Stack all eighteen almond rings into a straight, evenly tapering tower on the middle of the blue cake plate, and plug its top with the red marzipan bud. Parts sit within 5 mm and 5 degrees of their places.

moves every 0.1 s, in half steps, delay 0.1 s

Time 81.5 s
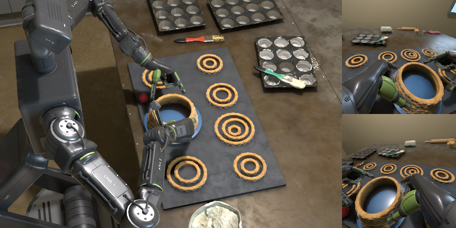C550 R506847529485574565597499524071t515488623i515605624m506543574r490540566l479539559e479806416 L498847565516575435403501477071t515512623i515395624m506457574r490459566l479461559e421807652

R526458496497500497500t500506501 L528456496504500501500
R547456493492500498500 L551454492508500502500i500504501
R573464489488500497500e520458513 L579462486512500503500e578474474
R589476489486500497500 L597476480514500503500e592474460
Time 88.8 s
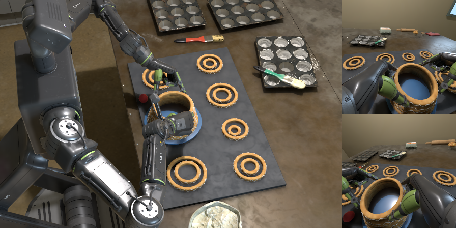C550 R506843533485573566597499523064t512493624i513600625m506544566r490542559l479540554e482807419 L499843561516573434403501476065t511507624i513400625m506456566r490459559l478460553e425808651

hold
R495500503t504505501i501496501 L497498495t503495501i501504501
R497496497t501501500i500499500 L495498503t501498501i500501501
R498496489t500499500i500501500e494488490 L494496509t500501500i500499500
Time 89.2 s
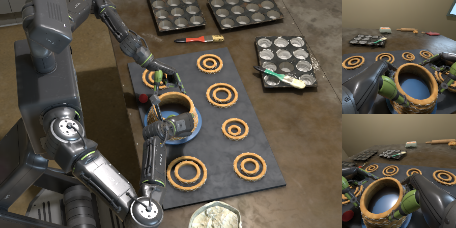C550 R506844533485573566597499524064t512493624i513600625m506544566r490542559l479540554e481808419 L499844561516573434403501477064t512507624i513400625m506456566r490459559l478460553e424808651

R501494486t499497499i500503499 L495494513t499503499i500496499
R501494486t499495499i500504499m500500501r500500501l500500501 L497494514t500504499m500500501r500500501l500500501
R500496490t501496499i501504499m500499504r500498503l500500502 L498496510t501504499i501497499m500501504r500500502l501501502
Rt502498499m500500506r500499505l500500503 Lt502503499m500500505l501501504
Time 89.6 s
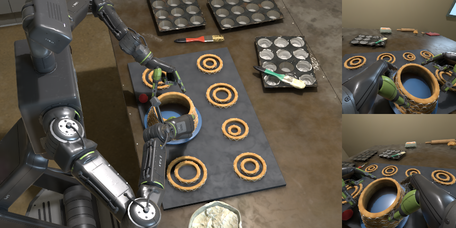C550 R506843530484573567597499524070t512489623i513603624m506544566r490542559l479540554e479805416 L498844563516573434403501477068t512510624i513397624m506456566r490459560l478460554e421807652

Rt503499500i502501500m500500506r500499505l500500503 Lt502502500i501498500m500500505r500500502l501501504
Ri501501500m500500504r500500504 Lt502501500i501497499m500500504r500500502l500500504
Rl500500502 Li501497499r500500502l500500502
Rm500500501 Lm500500502r500500502
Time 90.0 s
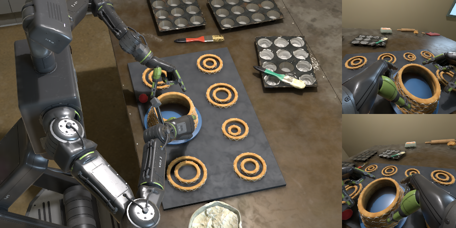C550 R507843530484573567597499524072t515488623i515605624m506544573r490540565l478540557e479805416 L498844564516573434403501477071t514512623i514396624m506456572r490459562l479461558e421807652

Rm500500501 L497498497m500500501r500500502
Rl500499501
L499498498l501500501
Lr500501501
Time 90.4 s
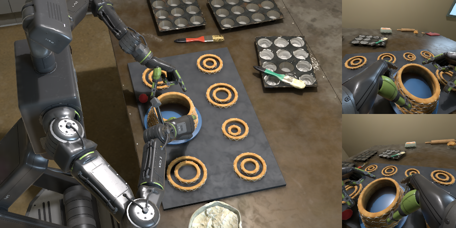C550 R507843530484573567597499524072t515488623i515605624m506544574r490540566l478539559e479805416 L498844563516573434403501477072t515512623i515395624m506456574r490459565l479461559e422807652

Rl501500501
Lr500501501
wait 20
R499496498 L498496500
R499484494 L499486494
R499470485t500505501i500495501 L502472484t500496501i500508501
R497464462498506500500 L509464461506506499500
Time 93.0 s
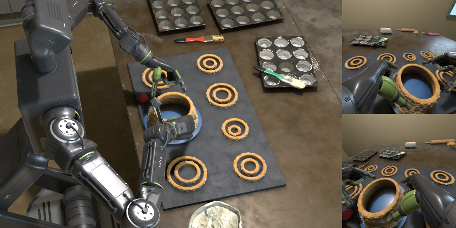C550 R507841529484573567597499524072t515488623i515605624m506544574r490540566l479539560e478803415 L498842563517573434403501477071t515512623i515395624m506456574r490460566l479461560e423806652

R496462439498512500500t500506501i500495501 L517464436513512499500t500496501i500506501e584486467
R499468418496518499500t500505501i500495501l500500499 L527472414521518499500t500495501i500504501
R503480404494522501500t500508502i500492502m500500497r500500498l500500497 L532482401525522500500t500492502i500507502m500500498r500499498l500500498
R504494400494524501500t500503501i500497501m500499500r499500500l500500499 L536488393527524500500t500498501i500502501m499500500r500499500l500500499
